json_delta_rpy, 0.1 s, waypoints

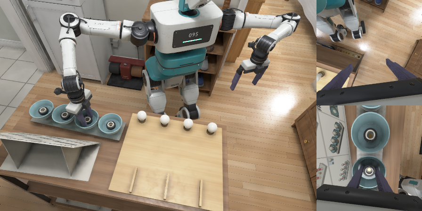R 257 -582 73, 0 0 -100, -79 61 0, 44. L 344 250 162, 0 0 -100, 0 100 0, 128. Base. Camera 893 -443 935, -57 22 -79, 32 95 3

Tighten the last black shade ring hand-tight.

{"right": {"position": {"x": -0.7, "y": -0.1, "z": 0.2}, "rotation": {"roll": 0.0, "pitch": 0.0, "yaw": -26.5}, "grip": 0.27}, "left": {"position": {"x": 0.8, "y": 0.3, "z": 0.1}}, "base": {"forward": 0.1, "left": 0.0, "turn_left": 0.0}}
